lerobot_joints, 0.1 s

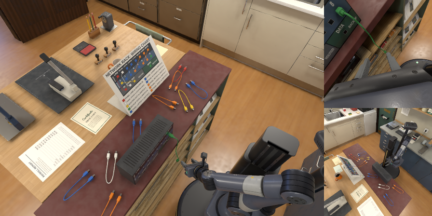R joints 76 -9 135 -63 33 -75, 24 -307 873, -34 -64 -69, -77 61 -18, 50. Torso joints 338. Base. Camera 473 -171 2005, -48 -32 -82, -57 82 0
{"j1.pos": 76.1, "j2.pos": -8.6, "j3.pos": 134.5, "j4.pos": -63.2, "j5.pos": 33.1, "j6.pos": -74.8, "grip.pos": 45, "t1.pos": 338.0, "forward.pos": 0.0, "left.pos": 0.0, "turn_left.pos": 0.0}

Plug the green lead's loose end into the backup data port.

{"j1.pos": 78.4, "j2.pos": -9.4, "j3.pos": 135.6, "j4.pos": -60.5, "j5.pos": 29.1, "j6.pos": -70.0, "grip.pos": 45, "t1.pos": 338.0, "forward.pos": 0.0, "left.pos": 0.0, "turn_left.pos": 0.0}
